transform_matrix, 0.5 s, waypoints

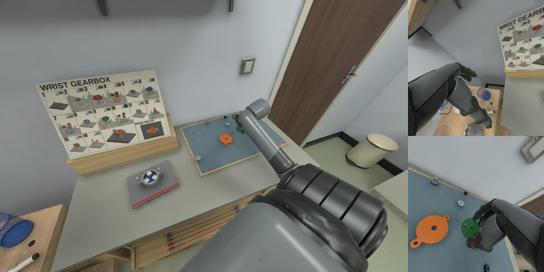R 437 -575 87, 1 -3 -100, 74 -67 2, 40, tips 17 17 123, 26 77 125, 6 70 123, -14 43 56. L 480 218 432, 0 0 -100, -92 -40 0, 96, tips 17 13 122, 29 -106 123, 6 -107 125, -18 -107 121. Base. Head -38 45. Camera 114 -51 601, 55 -44 -71, -62 -78 0
right matrix: 0.673 0.739 0.006 0.437 0.739 -0.673 -0.028 -0.575 -0.017 0.023 -1.000 0.087; gripper: 0.040; thumb: 0.017 0.017 0.123; index: 0.026 0.077 0.125; middle: 0.006 0.070 0.123; ring: -0.014 0.043 0.056
left matrix: 0.395 -0.919 -0.003 0.480 -0.919 -0.395 0.000 0.218 -0.001 0.003 -1.000 0.432; gripper: 0.096; thumb: 0.017 0.013 0.122; index: 0.029 -0.106 0.123; middle: 0.006 -0.107 0.125; ring: -0.018 -0.107 0.121
base: 0.000 0.000 0.000
head: -0.671 0.786

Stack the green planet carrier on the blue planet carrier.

right matrix: 0.363 0.932 0.014 0.514 0.932 -0.362 -0.027 -0.435 -0.020 0.023 -1.000 0.106; gripper: 0.024; thumb: 0.019 0.033 0.120; index: 0.025 0.066 0.123; middle: 0.006 0.066 0.122; ring: -0.013 0.043 0.056
left matrix: 0.393 -0.919 -0.003 0.480 -0.919 -0.393 0.000 0.218 -0.001 0.003 -1.000 0.432
